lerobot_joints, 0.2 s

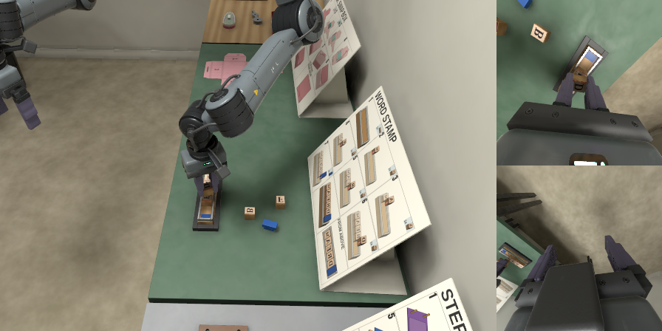R joints 20 -6 -16 85 0 -105 17, 525 -100 1021, 0 0 -100, 0 -100 0, 94. L joints 7 28 -16 79 -71 -60 -49, 391 304 849, 0 1 -100, 75 -66 -1, 25. Torso joints 786. Base. Camera 897 660 1552, -63 -30 -71, -45 89 1
{"right_j1.pos": 20.1, "right_j2.pos": -5.9, "right_j3.pos": -15.8, "right_j4.pos": 84.6, "right_j5.pos": 0.1, "right_j6.pos": -105.5, "right_j7.pos": 16.8, "right_grip.pos": 100, "left_j1.pos": 7.3, "left_j2.pos": 27.8, "left_j3.pos": -15.9, "left_j4.pos": 79.4, "left_j5.pos": -70.9, "left_j6.pos": -59.9, "left_j7.pos": -48.9, "left_grip.pos": 26, "t1.pos": 785.9, "forward.pos": 0.0, "left.pos": 0.0, "turn_left.pos": 0.0}

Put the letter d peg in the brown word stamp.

{"right_j1.pos": 20.1, "right_j2.pos": -5.9, "right_j3.pos": -15.7, "right_j4.pos": 84.6, "right_j5.pos": 0.1, "right_j6.pos": -105.5, "right_j7.pos": 16.7, "right_grip.pos": 100, "left_j1.pos": 12.3, "left_j2.pos": 29.7, "left_j3.pos": -21.1, "left_j4.pos": 74.7, "left_j5.pos": -69.0, "left_j6.pos": -55.6, "left_j7.pos": -65.1, "left_grip.pos": 0, "t1.pos": 786.1, "forward.pos": 0.1, "left.pos": 0.1, "turn_left.pos": 0.0}
